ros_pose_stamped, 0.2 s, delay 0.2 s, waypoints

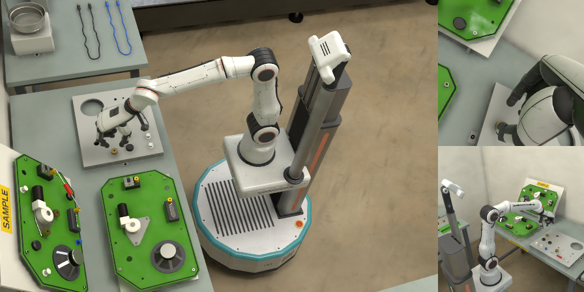R 663 -16 101, 0 0 -100, 99 -12 0, 19, tips 22 38 176, 22 94 177, 9 62 105, -14 57 93, -30 56 84. Base. Camera 689 1105 1601, -23 -55 -80, -96 26 9
pose: {position: {x: 0.6629, y: -0.0159, z: 0.1012}, orientation: {x: 0.749, y: 0.662, z: 0.003, w: 0.000}}
gripper: {position: 0.0190}
thumb: {thumb_x: 0.0217, thumb_y: 0.0376, thumb_z: 0.1757}
index: {index_x: 0.0222, index_y: 0.0941, index_z: 0.1774}
middle: {middle_x: 0.0088, middle_y: 0.0616, middle_z: 0.1045}
ring: {ring_x: -0.0143, ring_y: 0.0570, ring_z: 0.0933}
little: {little_x: -0.0301, little_y: 0.0555, little_z: 0.0841}
base: {forward: 0.0000, left: 0.0000, turn_left: 0.000}

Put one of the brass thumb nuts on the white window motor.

pose: {position: {x: 0.6652, y: -0.0448, z: 0.0574}, orientation: {x: 0.781, y: 0.624, z: -0.001, w: 0.000}}
gripper: {position: 0.0231}
thumb: {thumb_x: 0.0217, thumb_y: 0.0353, thumb_z: 0.1769}
index: {index_x: 0.0215, index_y: 0.0975, index_z: 0.1783}
middle: {middle_x: 0.0087, middle_y: 0.0619, middle_z: 0.1045}
ring: {ring_x: -0.0138, ring_y: 0.0571, ring_z: 0.0938}
little: {little_x: -0.0304, little_y: 0.0555, little_z: 0.0844}
